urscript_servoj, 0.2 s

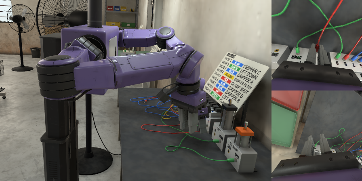R joints 144 91 41 122 -54 -101 18, 427 -360 213, 14 14 -98, -70 72 0, 23. L joints 99 -1 55 77 -71 -67 105, 545 -35 56, 27 4 -96, -14 99 0, 12. Torso joints 825. Base. Camera 305 -1079 541, -6 95 -30, 100 8 5
servoj([2.5082, 1.5850, 0.7208, 2.1242, -0.9474, -1.7550, 0.3152]) # right
rq_move(192) # right
servoj([1.7366, -0.0131, 0.9555, 1.3419, -1.2331, -1.1629, 1.8382]) # left
rq_move(222) # left
set_torso([0.825])
set_base([0.000, 0.000, 0.0000])

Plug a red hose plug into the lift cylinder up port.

servoj([2.5061, 1.5864, 0.7190, 2.1252, -0.9510, -1.7516, 0.3133]) # right
servoj([1.6756, -0.0222, 0.9671, 1.2572, -1.2599, -1.1626, 1.8101]) # left
rq_move(255) # left
set_torso([0.827])
set_base([0.000, 0.000, 0.0002])
